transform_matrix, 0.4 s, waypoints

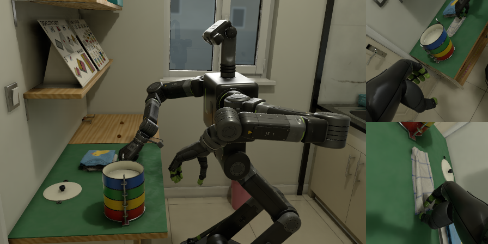R 439 -87 20, 22 -21 -95, 68 73 0, 7, tips 15 31 125, 15 62 125, 7 43 73, -10 40 64, -22 40 57. L 226 435 245, 1 -1 -100, -87 50 -1, 50, tips 15 -15 125, 21 -79 126, 4 -80 125, -13 -79 122, -27 -82 109. Base. Camera 371 1274 700, -13 -94 -31, -99 13 3
right matrix: -0.699 0.679 0.225 0.439 0.644 0.734 -0.214 -0.087 -0.310 -0.005 -0.951 0.020; gripper: 0.007; thumb: 0.015 0.031 0.125; index: 0.015 0.062 0.125; middle: 0.007 0.043 0.073; ring: -0.010 0.040 0.064; little: -0.022 0.040 0.057
left matrix: -0.498 -0.867 0.007 0.226 -0.867 0.498 -0.005 0.435 0.001 -0.009 -1.000 0.245; gripper: 0.050; thumb: 0.015 -0.015 0.125; index: 0.021 -0.079 0.126; middle: 0.004 -0.080 0.125; ring: -0.013 -0.079 0.122; little: -0.027 -0.082 0.109
base: 0.000 0.000 0.000

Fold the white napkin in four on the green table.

right matrix: -0.704 0.673 0.226 0.440 0.638 0.740 -0.212 -0.087 -0.310 -0.005 -0.951 0.022; gripper: 0.012; thumb: 0.015 0.027 0.125; index: 0.015 0.065 0.125; middle: 0.007 0.043 0.075; ring: -0.010 0.040 0.066; little: -0.021 0.040 0.059
left matrix: -0.507 -0.862 0.005 0.227 -0.862 0.507 -0.001 0.435 -0.001 -0.005 -1.000 0.245; middle: 0.004 -0.079 0.125; ring: -0.013 -0.080 0.122; little: -0.027 -0.081 0.109
